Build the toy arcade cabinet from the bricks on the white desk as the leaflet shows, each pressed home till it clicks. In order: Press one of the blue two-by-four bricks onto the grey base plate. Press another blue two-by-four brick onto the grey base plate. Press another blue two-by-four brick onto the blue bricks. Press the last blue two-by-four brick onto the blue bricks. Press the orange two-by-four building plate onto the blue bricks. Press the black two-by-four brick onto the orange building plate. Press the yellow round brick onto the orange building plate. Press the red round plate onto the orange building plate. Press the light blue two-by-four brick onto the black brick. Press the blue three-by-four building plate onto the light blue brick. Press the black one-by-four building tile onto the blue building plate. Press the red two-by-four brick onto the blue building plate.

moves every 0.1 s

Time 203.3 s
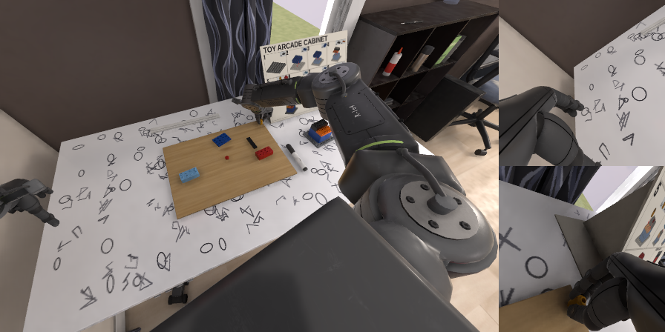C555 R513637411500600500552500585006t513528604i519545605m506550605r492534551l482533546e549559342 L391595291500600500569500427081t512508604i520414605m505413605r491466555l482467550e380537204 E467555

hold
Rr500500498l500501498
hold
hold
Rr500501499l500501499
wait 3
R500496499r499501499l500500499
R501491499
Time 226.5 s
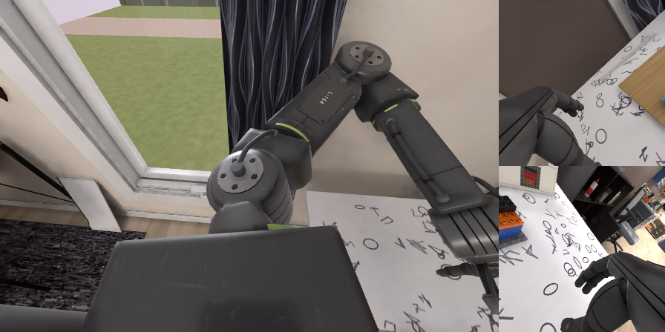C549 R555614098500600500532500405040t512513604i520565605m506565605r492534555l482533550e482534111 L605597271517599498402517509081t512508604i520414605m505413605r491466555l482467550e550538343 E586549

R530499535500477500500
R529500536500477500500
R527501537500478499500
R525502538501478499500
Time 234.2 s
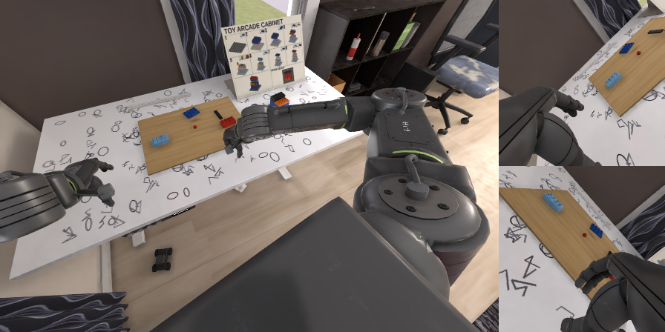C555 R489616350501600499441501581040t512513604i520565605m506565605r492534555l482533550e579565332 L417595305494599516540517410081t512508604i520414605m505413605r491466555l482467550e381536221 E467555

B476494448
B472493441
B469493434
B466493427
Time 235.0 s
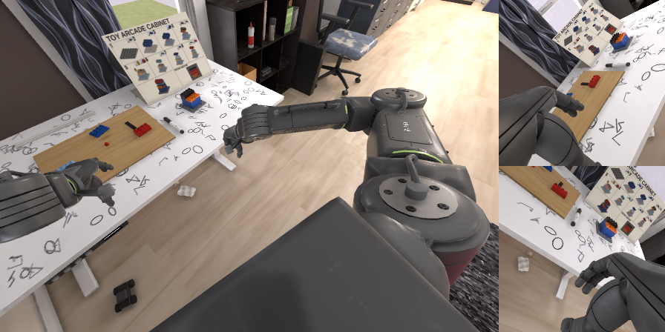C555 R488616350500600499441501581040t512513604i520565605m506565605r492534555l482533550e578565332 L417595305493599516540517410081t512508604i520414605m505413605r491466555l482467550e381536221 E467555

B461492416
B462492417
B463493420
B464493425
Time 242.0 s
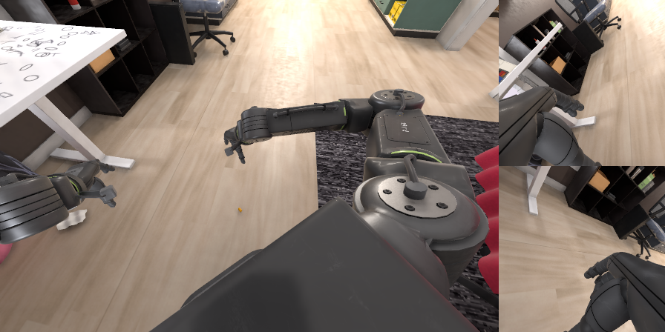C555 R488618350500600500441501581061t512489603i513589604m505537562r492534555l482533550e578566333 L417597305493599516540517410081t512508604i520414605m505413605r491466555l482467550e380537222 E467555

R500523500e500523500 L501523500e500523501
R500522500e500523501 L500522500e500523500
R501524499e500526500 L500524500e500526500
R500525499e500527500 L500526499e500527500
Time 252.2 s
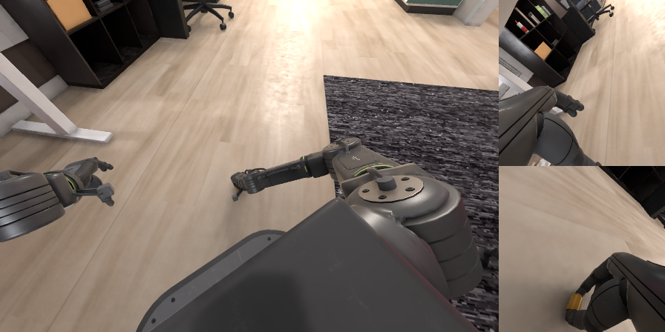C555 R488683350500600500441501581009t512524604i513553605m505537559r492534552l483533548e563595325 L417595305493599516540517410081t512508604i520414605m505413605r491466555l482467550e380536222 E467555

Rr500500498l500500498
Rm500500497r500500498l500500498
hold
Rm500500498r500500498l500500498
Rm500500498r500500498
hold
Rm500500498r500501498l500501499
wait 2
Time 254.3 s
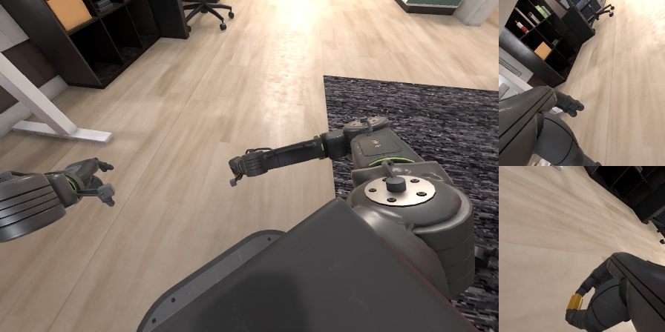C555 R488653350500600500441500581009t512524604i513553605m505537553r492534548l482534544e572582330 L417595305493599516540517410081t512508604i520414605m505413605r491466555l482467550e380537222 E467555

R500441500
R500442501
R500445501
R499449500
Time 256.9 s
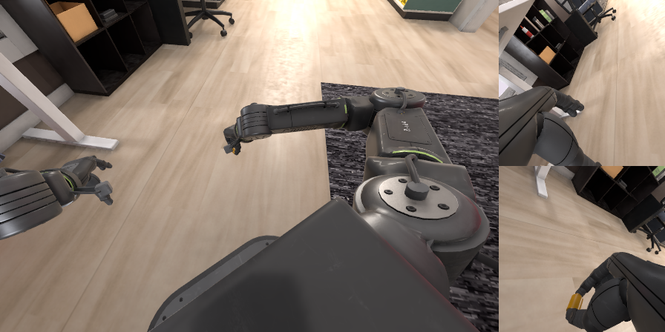C555 R488616350500600500441501581008t513525604i513553605m505538552r491536547l482535543e578566333 L417594305493599516540517410081t512508604i520414605m505413605r491466555l482467550e380537222 E467555

R500471500e499471500 L500471499e500471500
R500470500e499471500 L500470499e500471500
R500471499e499471500 L500470500e500471501
R500469499e500470500 L500469500e500470501
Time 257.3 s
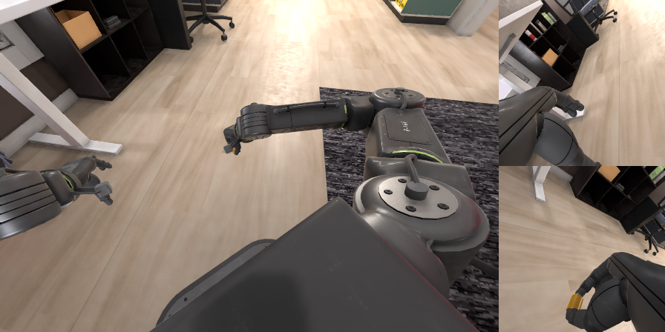C555 R488616350500600500441501581008t513525604i513553605m505538552r491536547l482535543e578567333 L417594305493599516540517410081t512508604i520414605m505413605r491466555l482467550e380537222 E467555

R500470499e500470500 L500470500e500470501
R500469500e500470500 L500470499e500470500
R500470500e500470500 L500470499e500471500
R500469500e500470500 L500470499e500471500
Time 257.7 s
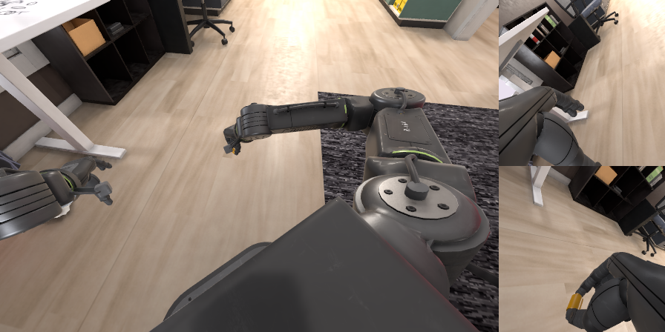C555 R488616350500600500441501581008t513525604i513553605m505538552r491536547l482535543e578567333 L417594305493599516540517410081t512508604i520414605m505413605r491466555l482467550e380537221 E467555

R500469499e500470500 L501469500e500470501
R501470499e500471500 L501471500e500471501
R501472500e500473500 L500472500e500472501
R500472500e500473500 L500472499e500473500
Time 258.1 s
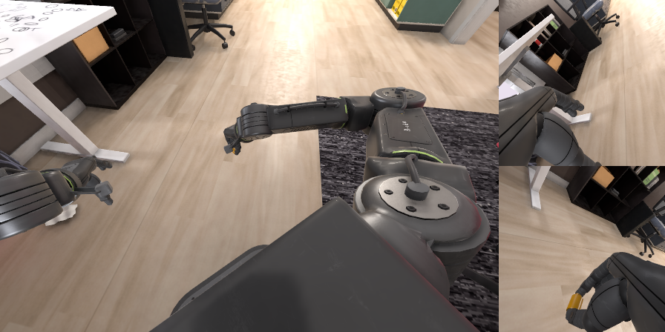C555 R488616350500600500441501581008t513525604i513553605m505538552r491536547l482535543e578566333 L417594305493599516540517410081t512508604i520414605m505413605r491466555l482467550e381537222 E467555

R500472500e499472500 L500472499e500472500
R500471499e499471501 L500470499e500471500
R500472499e499472500 L500472499e500472500
R500471499e499472500 L500470500e500472500
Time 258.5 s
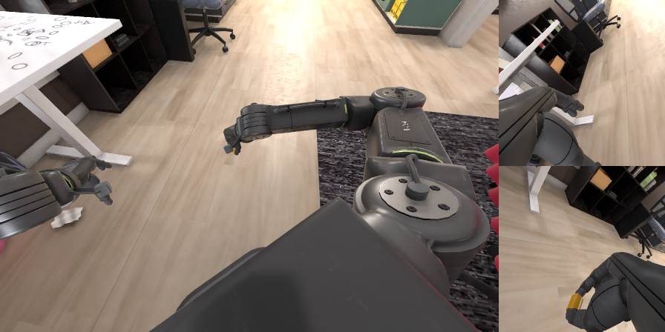C555 R488616350500600500441501581008t513525604i513553605m505538552r491536547l482535543e578566333 L417594305493599516540517410081t512508604i520414605m505413605r491466555l482467550e381537221 E467555

R500470500e499472500 L500470500e500472501
R500469500e499471500 L500469500e500471501
R500469500e499471500 L501470499e500470501
R500470499e499470500 L501470499e500470501
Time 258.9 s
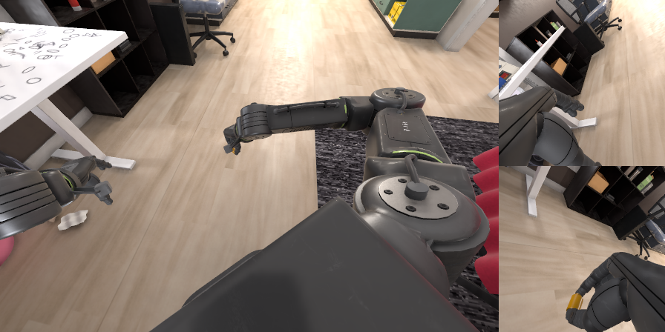C555 R488616350500600500441501581008t513525604i513553605m505538552r491536547l482535543e578567333 L417594305493599516540517410081t512508604i520414605m505413605r491466555l482467550e381537221 E467555

R500471499e499470500 L500471499e500471501
R501470499e500470500 L500470499e500471500
R501470499e500471500 L500471499e500471500
R500471500e500472500 L500471499e500472501
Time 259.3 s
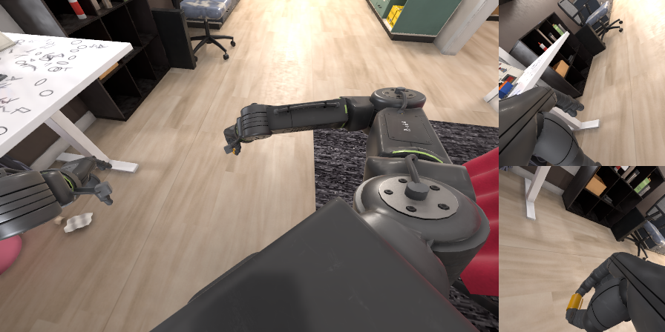C555 R488616350500600500441501581008t513525604i513553605m505538552r491536547l482535543e578566333 L417594305493599516540517410081t512508604i520414605m505413605r491466555l482467550e381537221 E467555

R500470500e499472501 L500470499e500471501
R500471500e499472501 L500471500e500472501
R500473499e499473500 L500473500e500473501
R500472499e499473500 L501472499e500473501
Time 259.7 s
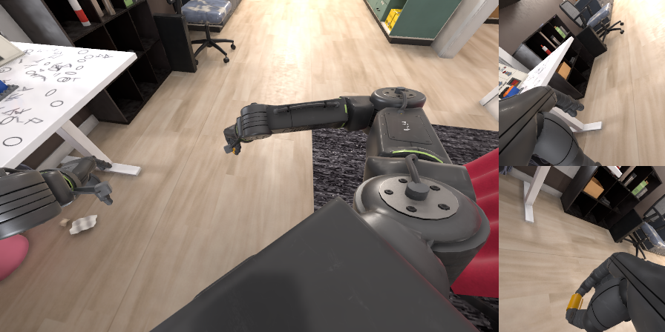C555 R488616350500600500441501581008t513525604i513553605m505538552r491536547l482535543e578566333 L417594305493599516540517410081t512508604i520414605m505413605r491466555l482467550e381537221 E467555

R500471499e499472500 L501471499e500472501
R500470499e499471500 L500471499e500471501
R501473499e499471500 L500473499e500472501
R501476499e499473500 L500476499e500473502
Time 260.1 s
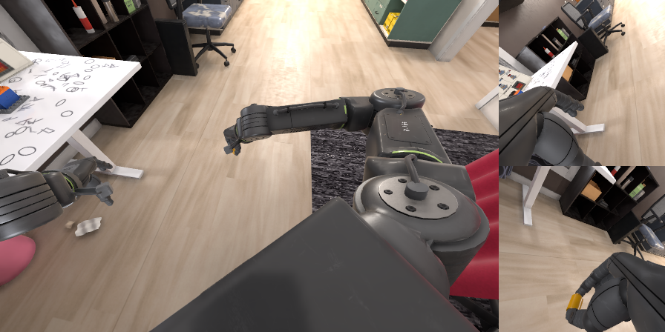C555 R488616350500600500441501581008t513525604i513553605m505538552r491536547l482535543e578567333 L417594305493599516540517410081t512508604i520414605m505413605r491466555l482467550e381537222 E467555

R500479500e499477500 L500479499e500477502
R500483499 L500483499
R500487499e499488501 L500487499e500488501
R500492499
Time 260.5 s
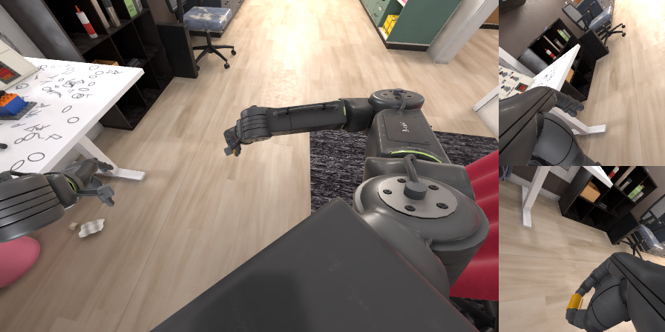C555 R488617350500600500441501581008t513525604i513553605m505538552r491536547l482535543e578566333 L417595305493599516540517410081t512508604i520414605m505413605r491466555l482467550e380537222 E467555

L501495500
hold
hold
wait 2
R501497499 L500497499
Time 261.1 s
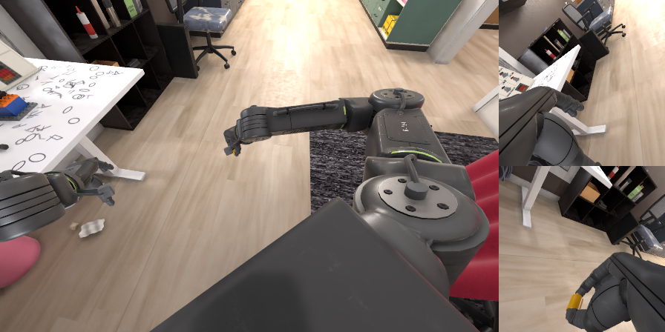C555 R488617350500600500441501581008t513525604i513553605m505538552r491536547l482535543e578566333 L417595305493599516540517410081t512508604i520414605m505413605r491466555l482467550e381536222 E467555

R501493500e499493500 L500493499e500494500
R500486500e499486500 L500486499e500487500
R500478499e499478500 L500478499e500478501
R500471499e499473500 L500471499e500473500
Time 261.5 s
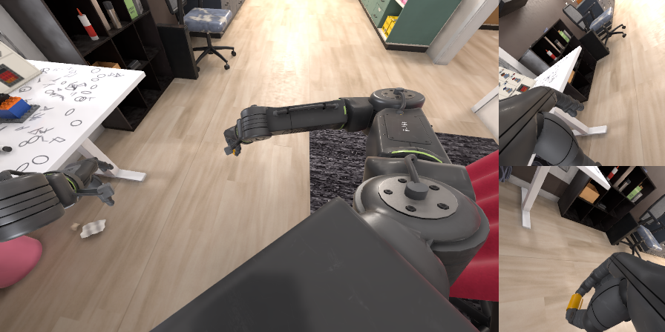C555 R488617350500600500441501581008t513525604i513553605m505538552r491536547l482535543e578566333 L417595305493599516540517410081t512508604i520414605m505413605r491466555l482467550e381536222 E467555

R500465499e500469501 L500465499e500468499
R500464499e500469501 L500465499e500469499
R500467499e499471501 L500467499e500470500
R500470499e499472500 L501471499e500472501
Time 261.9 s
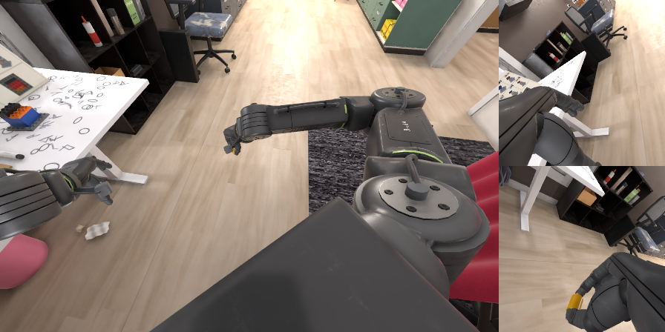C555 R488616350500600500441501581008t513525604i513553605m505538552r491536547l482535543e578565333 L417594305493599516540517410081t512508604i520414605m505413605r491466555l482467550e381536221 E467555

R500471499e499472500 L501471499e500471501
R501470499e499471500 L501470499e500471501
R501470499e500471500 L500470499e500470500
R501470499e499471500 L500470499e500471500
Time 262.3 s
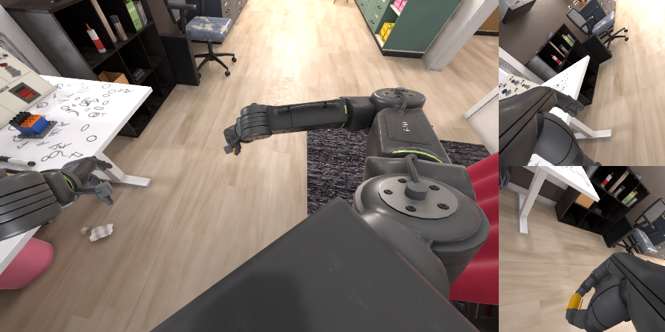C555 R488616350500600500441501581008t513525604i513553605m505538552r491536547l482535543e578565333 L417594305493599516540517410081t512508604i520414605m505413605r491466555l482467550e381536221 E467555

R500471499e499471501 L500471499e500471501
R500472500e499472501 L500472499e500472501
R500477500e499474500 L500477499e500475502
R500483499e499481500 L500484499e500481502
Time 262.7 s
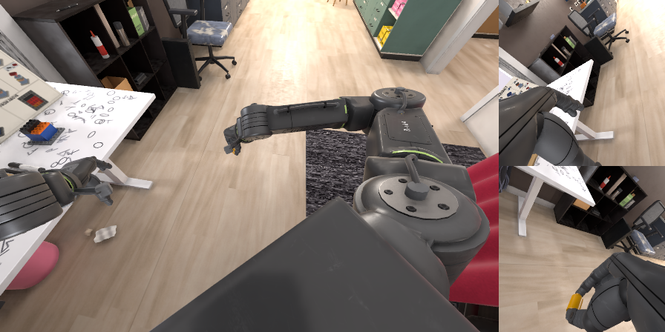C555 R488616350500600500441501581008t513525604i513553605m505538552r491536547l482535543e578565333 L417594305493599516540517410081t512508604i520414605m505413605r491466555l482467550e381536221 E467555

hold
hold
hold
hold
L501498499 B501500501
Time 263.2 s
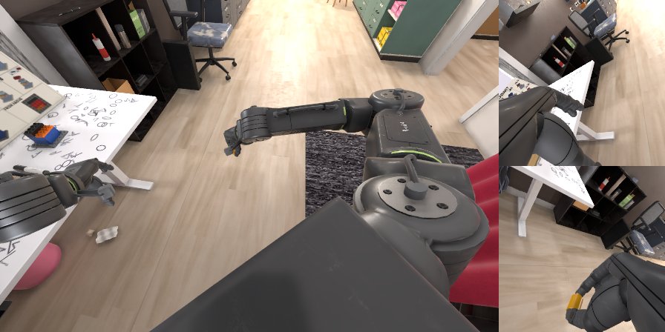C555 R488617350500600500441501581008t513525604i513553605m505538552r491536547l482535543e578566333 L417596305493599516540517410081t512508604i520414605m505413605r491466555l482467550e381536222 E467555

B503501507
B508503517
B513504528
B518506537
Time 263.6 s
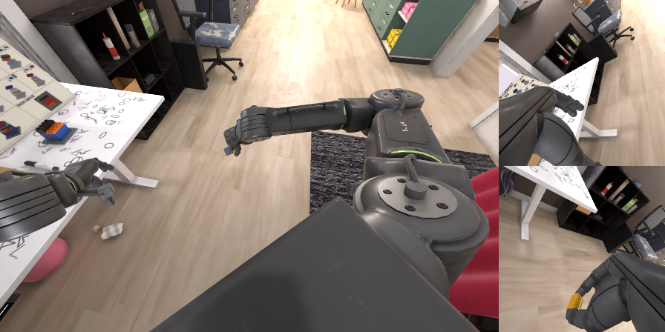C555 R488617350500600500441500581008t513525604i513553605m505538552r491536547l482535543e577566333 L417595305493598516540517410081t512508604i520414605m505413605r491466555l482467550e380536222 E467555

R499500500 B522507546
B527509555
B530510563
B533512569
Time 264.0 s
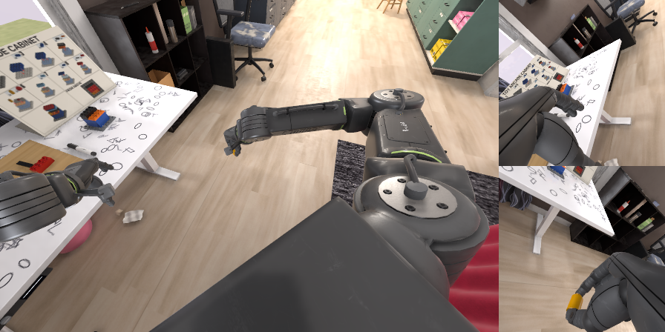C555 R488617350500600499441501581008t513525604i513553605m505538552r491536547l482535543e577566333 L417595305493599516540517410081t512508604i520414605m505413605r491466555l482467550e380536222 E467555

B535513575
B537514579
B539515582
B540515584
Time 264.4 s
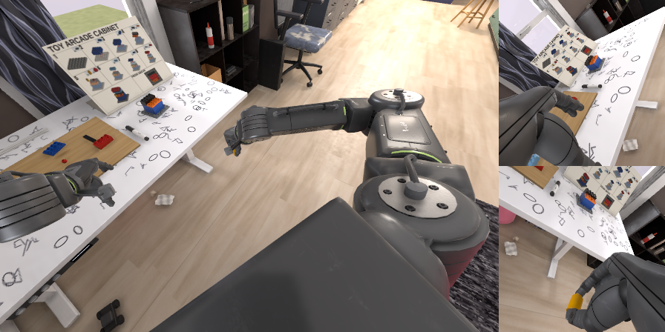C555 R488617350500600499441501581008t513525604i513553605m505538552r491536547l482535543e577566333 L417595305493599516540517410081t512508604i520414605m505413605r491466555l482467550e380536222 E467555

B540515584
B539514583
B538514581
B536514577
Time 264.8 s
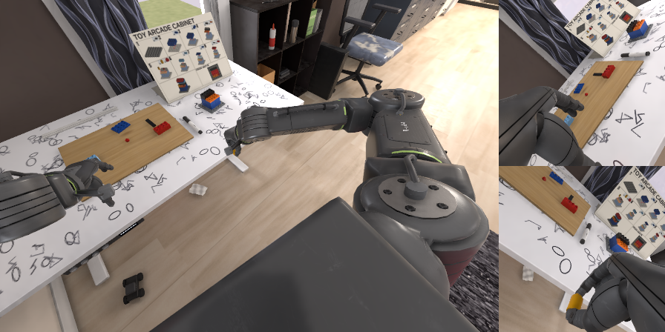C555 R488617350500600499441501581008t513525604i513553605m505538552r491536547l482535543e578566332 L417595305493599516540517410081t512508604i520414605m505413605r491466555l482467550e381536221 E467555

B534513572
B531511566
B528509560
B524508551
